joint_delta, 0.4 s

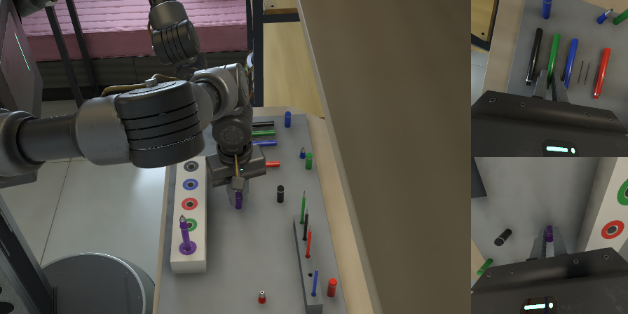R joints 113 30 -125 106 -62 13 70, 521 -252 941, 1 0 -100, -100 -5 -1, 14. L joints 110 -8 -124 94 -52 -13 1, 579 -34 929, 48 -9 -87, -19 -98 0, 11. Torso joints 720. Base. Camera 382 -942 1742, 14 70 -70, 97 -24 -4

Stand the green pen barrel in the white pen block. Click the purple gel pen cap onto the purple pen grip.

R510503500507497507482486 L503503515495481519503489 B500500500
